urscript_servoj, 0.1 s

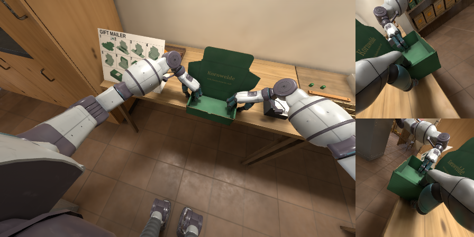R joints 66 45 -56 87 102 -62 -66, 686 -153 805, 0 18 -98, 4 98 18, 4, tips 22 47 150, 29 71 153, 6 72 153. L joints 61 33 -44 86 82 -76 -61, 697 108 801, 0 -5 -100, 3 100 -5, 4, tips 22 -55 151, 30 -79 154, 7 -80 153. Torso joints 488. Base. Head 18 59. Camera 174 21 1436, 48 16 -86, 31 -95 0
servoj([1.1433, 0.7772, -0.9712, 1.5207, 1.7754, -1.0882, -1.1567]) # right
rq_move(246) # right
set_thumb([0.022, 0.047, 0.150]) # right
set_index([0.029, 0.071, 0.153]) # right
set_middle([0.006, 0.072, 0.153]) # right
servoj([1.0668, 0.5771, -0.7649, 1.5034, 1.4396, -1.3310, -1.0579]) # left
rq_move(247) # left
set_thumb([0.022, -0.055, 0.151]) # left
set_index([0.030, -0.079, 0.154]) # left
set_middle([0.007, -0.080, 0.153]) # left
set_torso([0.488])
set_base([0.000, 0.000, 0.0000])
set_head([0.3126, 1.0369])

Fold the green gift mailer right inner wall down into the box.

servoj([1.1453, 0.7769, -0.9707, 1.5192, 1.7754, -1.0901, -1.1566]) # right
rq_move(255) # right
set_thumb([0.024, 0.064, 0.144]) # right
set_index([0.029, 0.056, 0.148]) # right
set_middle([0.006, 0.063, 0.150]) # right
servoj([1.0637, 0.5760, -0.7709, 1.4987, 1.4287, -1.3264, -1.0604]) # left
rq_move(254) # left
set_thumb([0.026, -0.077, 0.141]) # left
set_index([0.030, -0.068, 0.151]) # left
set_middle([0.006, -0.072, 0.150]) # left
set_base([0.000, 0.000, 0.0003])
